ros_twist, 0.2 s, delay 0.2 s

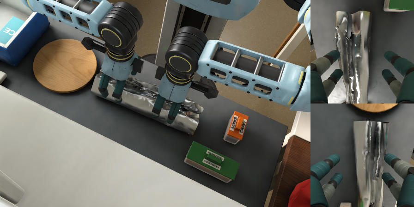R 354 -66 102, -1 0 -100, -100 -4 1, 71, tips 19 -44 131, 19 43 131, -19 43 131, -19 -43 131. L 345 69 102, 0 0 -100, 100 4 0, 71, tips 18 43 131, 19 -44 131, -19 -43 131, -19 44 131. Base. Camera 721 120 834, -43 -10 -90, -42 90 11

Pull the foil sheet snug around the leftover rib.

right_twist: {linear: {x: 0.004, y: -0.001, z: -0.001}, angular: {x: 0.00, y: 0.00, z: 0.00}}
right_gripper: {position: 0.071}
right_thumb: {thumb_x: 0.000, thumb_y: 0.000, thumb_z: 0.000}
right_index: {index_x: 0.000, index_y: 0.000, index_z: 0.000}
right_middle: {middle_x: 0.000, middle_y: 0.000, middle_z: 0.000}
right_ring: {ring_x: 0.000, ring_y: 0.000, ring_z: 0.000}
left_twist: {linear: {x: 0.004, y: 0.001, z: -0.001}, angular: {x: 0.00, y: 0.00, z: 0.00}}
left_gripper: {position: 0.072}
left_thumb: {thumb_x: 0.000, thumb_y: 0.000, thumb_z: 0.000}
left_index: {index_x: 0.000, index_y: 0.000, index_z: 0.000}
left_middle: {middle_x: 0.000, middle_y: 0.000, middle_z: 0.000}
left_ring: {ring_x: 0.000, ring_y: 0.000, ring_z: 0.000}
cmd_vel: {linear: {x: 0.000, y: 0.000}, angular: {z: 0.00}}
